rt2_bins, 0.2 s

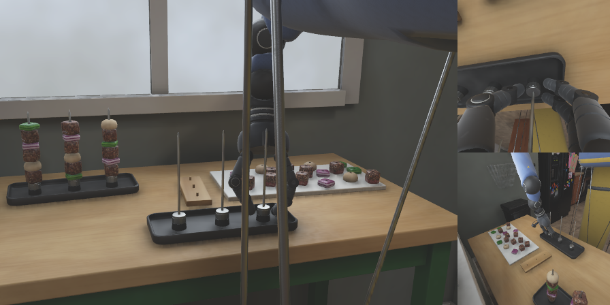R 617 -107 37, -35 14 -93, -34 -94 -1, 34, tips 0 -29 177, 15 28 178, -15 27 178. Camera -246 346 414, 89 -38 -26, -39 -92 2

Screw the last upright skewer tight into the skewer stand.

0 128 129 128 128 127 205 198 128 128 128 128 128 128 128 128 128
